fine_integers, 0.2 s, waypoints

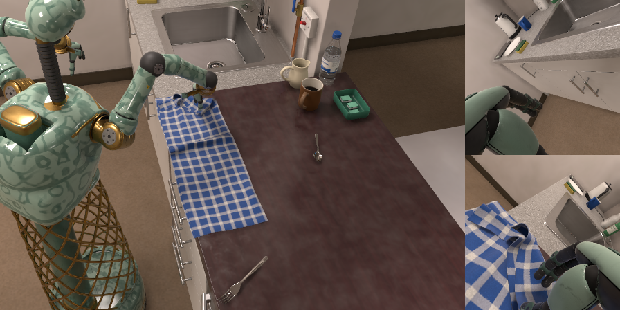R 432 -244 47, 0 0 -100, 74 67 0, 30, tips 13 18 104, 18 61 105, 3 61 105. L 329 193 105, 0 0 -100, -94 -34 0, 81, tips 13 10 103, 18 -89 104, 3 -89 105. Camera -709 -927 1173, 63 30 -72, 48 -88 5
43234,-24395,4652,-12755,-28680,66,2992,1258,1804,10407,1788,6062,10541,338,6051,10496,32912,19264,10521,25705,-18053,29,8060,1272,1027,10333,1782,-8898,10428,347,-8947,10526

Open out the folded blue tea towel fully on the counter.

43288,-24680,4158,-11776,-29182,99,3020,1285,1868,10408,1785,6069,10539,341,6058,10492,32900,19264,10526,25709,-18055,25,8060,1268,1026,10333,1784,-8897,10428,347,-8945,10527
